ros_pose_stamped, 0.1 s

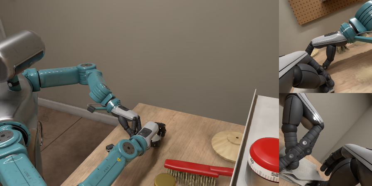R 604 -214 27, 52 36 -78, 64 44 63, 24, tips 15 28 124, 21 67 125, 4 67 126. L 522 -179 19, 1 -50 -87, -78 53 -32, 0, tips 12 -60 119, 21 -43 123, 4 -41 121. Camera 330 -939 642, 25 84 -48, 95 -31 -5
right_pose: {position: {x: 0.6042, y: -0.2143, z: 0.0269}, orientation: {x: 0.436, y: 0.835, z: 0.297, w: 0.155}}
right_gripper: {position: 0.0239}
right_thumb: {thumb_x: 0.0153, thumb_y: 0.0279, thumb_z: 0.1244}
right_index: {index_x: 0.0210, index_y: 0.0666, index_z: 0.1249}
right_middle: {middle_x: 0.0044, middle_y: 0.0670, middle_z: 0.1256}
left_pose: {position: {x: 0.5218, y: -0.1787, z: 0.0187}, orientation: {x: 0.422, y: -0.869, z: 0.233, w: 0.106}}
left_gripper: {position: 0.0000}
left_thumb: {thumb_x: 0.0124, thumb_y: -0.0604, thumb_z: 0.1190}
left_index: {index_x: 0.0211, index_y: -0.0431, index_z: 0.1228}
left_middle: {middle_x: 0.0044, middle_y: -0.0409, middle_z: 0.1211}

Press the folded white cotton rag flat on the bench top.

right_pose: {position: {x: 0.6043, y: -0.2142, z: 0.0264}, orientation: {x: 0.436, y: 0.835, z: 0.297, w: 0.154}}
right_gripper: {position: 0.0310}
right_thumb: {thumb_x: 0.0153, thumb_y: 0.0209, thumb_z: 0.1254}
right_index: {index_x: 0.0214, index_y: 0.0662, index_z: 0.1254}
right_middle: {middle_x: 0.0045, middle_y: 0.0672, middle_z: 0.1257}
left_pose: {position: {x: 0.5221, y: -0.1788, z: 0.0168}, orientation: {x: 0.423, y: -0.869, z: 0.233, w: 0.107}}
left_thumb: {thumb_x: 0.0190, thumb_y: -0.0812, thumb_z: 0.1064}
left_index: {index_x: 0.0173, index_y: -0.0237, index_z: 0.1117}
left_middle: {middle_x: 0.0052, middle_y: -0.0355, middle_z: 0.1182}
